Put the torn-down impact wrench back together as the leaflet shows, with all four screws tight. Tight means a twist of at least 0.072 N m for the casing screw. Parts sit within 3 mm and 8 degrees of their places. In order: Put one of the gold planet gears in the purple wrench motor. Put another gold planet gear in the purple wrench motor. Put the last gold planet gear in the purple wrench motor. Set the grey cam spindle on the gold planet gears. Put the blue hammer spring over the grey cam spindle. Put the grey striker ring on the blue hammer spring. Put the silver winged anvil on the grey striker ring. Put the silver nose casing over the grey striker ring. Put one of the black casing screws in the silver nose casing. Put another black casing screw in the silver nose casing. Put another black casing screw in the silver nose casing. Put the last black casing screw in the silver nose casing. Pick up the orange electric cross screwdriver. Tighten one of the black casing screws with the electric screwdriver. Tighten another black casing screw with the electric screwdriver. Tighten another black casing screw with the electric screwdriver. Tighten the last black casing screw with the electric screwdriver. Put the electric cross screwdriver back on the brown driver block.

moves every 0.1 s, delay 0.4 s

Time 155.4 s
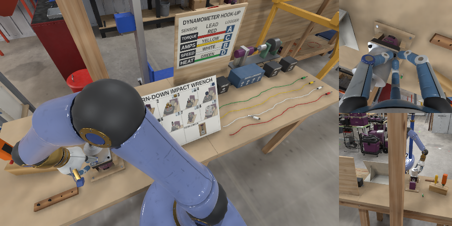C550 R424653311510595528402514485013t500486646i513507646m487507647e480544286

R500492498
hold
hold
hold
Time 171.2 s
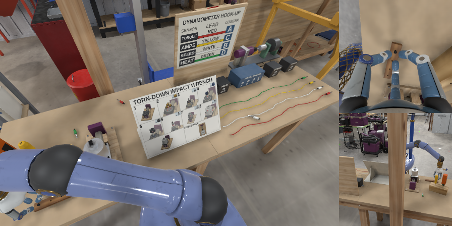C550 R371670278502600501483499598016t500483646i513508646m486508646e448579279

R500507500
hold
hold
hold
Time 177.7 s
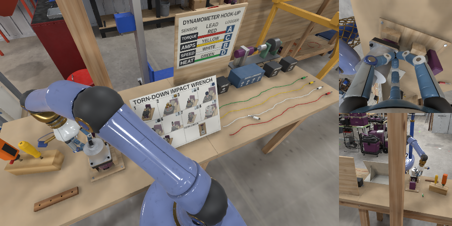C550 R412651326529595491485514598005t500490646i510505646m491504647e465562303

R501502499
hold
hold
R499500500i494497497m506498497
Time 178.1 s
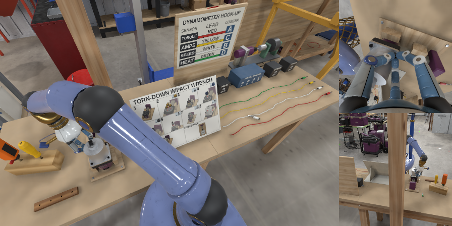C550 R413652326528595491485514598005t500490646i510505646m491504647e466562303

hold
R499501500
R499500500
R499500501
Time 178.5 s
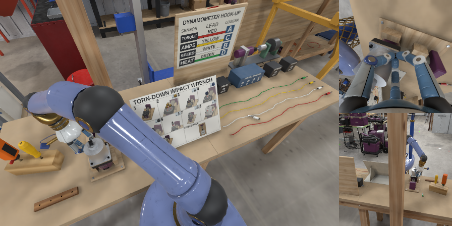C550 R413653326528595491485514598005t500490646i510505646m491504647e466562303

hold
R500500501
R501500501
R501501501
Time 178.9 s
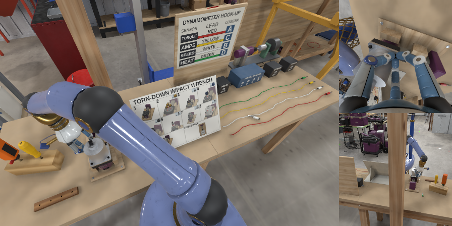C550 R413653326529595491485514598005t500490646i510505646m491505647e465562303

R501501500
hold
R501500499
hold
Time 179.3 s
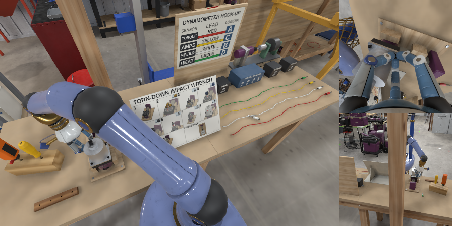C550 R413653326529595491485514598005t500490646i510505646m491505647e465562303

hold
hold
R500500501
R499501501
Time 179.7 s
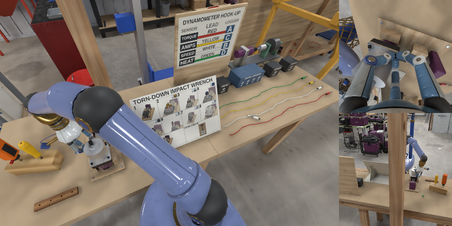C550 R413653326529595491485514598005t500490646i510505646m491505647e465562303

hold
R499501500t500505498m506497496
Rt500503499
R499500499t500501500i499500500m502498499
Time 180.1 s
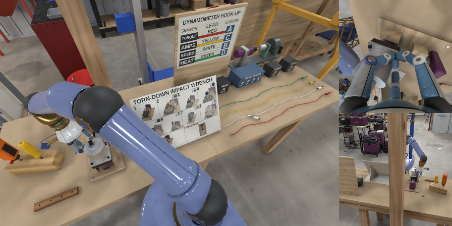C550 R413653326528595491485514598005t500490646i510505646m491505647e465562303

Ri499500499m503498498
R500500499i499500499m503498498
R501501499i499500500m503498499
hold
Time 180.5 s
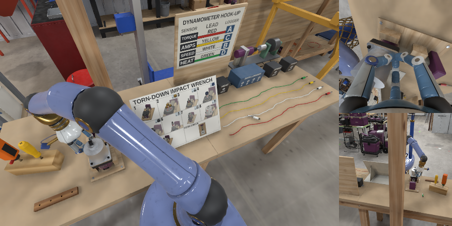C550 R413654326529595491485514598000t500493645i506503644m494504645e465563303

R502500499
hold
Ri498498499
Rt500502499i497498498m503497498
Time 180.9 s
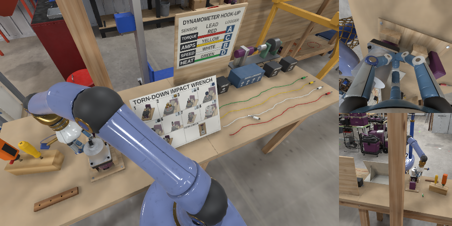C550 R413654326528595491485514598000t500492646i507504645m493505646e465563303

Rm504496498
Rt500503499i496498498m504496497
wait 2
R500500500t500502499i497498499m503497498
Rt500498500i501500500m500499500
Rt500494501i504503501m495502501
Rt500494501i506504501m494503501
Rm493503501
Rt500498500m496502500
hold
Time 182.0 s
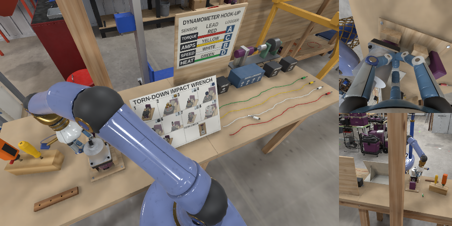C550 R413653326528595491485514598000t500492646i507504646m494504646e465562303

hold
hold
hold
R500498500
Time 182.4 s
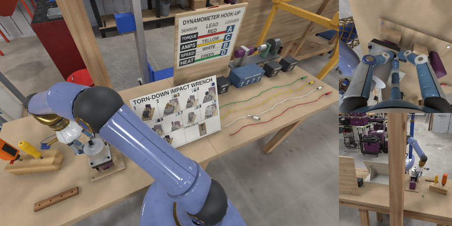C550 R413653326529595491485514598013t500486647i513507646m487507647e465562303

R499497501
R497494502
R496490502
R497486502t500496500i503502500m497502500
R498485501
R498489501
